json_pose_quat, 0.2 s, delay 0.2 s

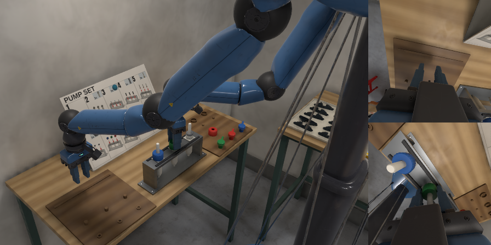R 430 81 931, -1 0 -100, 90 -43 -1, 38. L 573 394 887, 0 0 -100, 0 -100 0, 30. Base. Camera -261 859 1710, 53 -64 -55, -76 -65 2
{"right": {"position": [0.430, 0.081, 0.931], "rotation": [0.002, -0.847, -0.532, 0.006], "gripper": 0.038}, "left": {"position": [0.573, 0.394, 0.887], "rotation": [0.001, 1.000, -0.002, 0.001], "gripper": 0.030}, "base": [0.000, 0.000, 0.000]}

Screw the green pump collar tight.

{"right": {"rotation": [0.003, -0.907, -0.421, 0.006], "gripper": 0.034}}
